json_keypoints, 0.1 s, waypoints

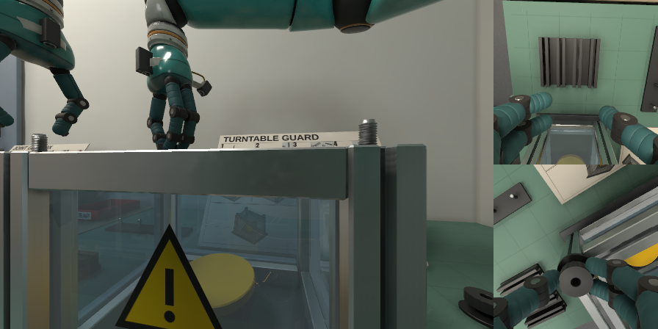R 485 15 211, 1 -1 -100, -81 -59 0, 23, tips 0 -22 145, 12 17 147, -12 19 147. L 498 193 240, 0 0 -100, 88 -48 0, 43, tips 0 31 145, 12 -30 146, -12 -30 146. Base. Head -17 0. Camera 188 -27 178, 96 -30 0, -30 -96 0
{"right": {"points": [484.2, 15.6, 331.4, 502.5, 27.7, 211.5, 467.6, 2.2, 211.4], "thumb": [0.0, -22.1, 145.4], "index": [11.5, 17.2, 146.6], "middle": [-11.5, 19.2, 146.5]}, "left": {"points": [498.2, 193.2, 359.6, 525.8, 177.8, 239.6, 470.0, 207.9, 239.7], "thumb": [0.0, 30.6, 145.3], "index": [11.5, -29.9, 146.1], "middle": [-11.5, -29.8, 146.3]}, "base": [0.0, 0.0, 0.000], "head": [-0.300, 0.000]}

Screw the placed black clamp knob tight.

{"right": {"points": [482.5, 18.7, 332.1, 497.5, 19.9, 212.2, 469.0, 16.8, 212.0], "thumb": [0.0, -12.3, 142.3], "index": [11.5, 8.2, 143.5], "middle": [-11.5, 9.7, 143.6]}, "left": {"points": [499.3, 194.4, 356.0, 525.6, 179.1, 235.8, 470.4, 209.4, 236.3], "thumb": [0.0, 31.3, 145.1], "index": [11.5, -29.2, 146.0], "middle": [-11.5, -29.1, 146.2]}, "base": [-0.8, -0.4, 0.001], "head": [-0.297, 0.000]}
